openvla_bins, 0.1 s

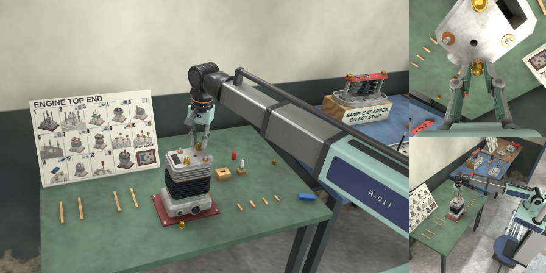R -19 19 1122, -7 84 53, -94 -24 24, 22. Base. Camera 850, 8 -84 -54

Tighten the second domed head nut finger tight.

128 128 128 128 128 128 19 128 128 128
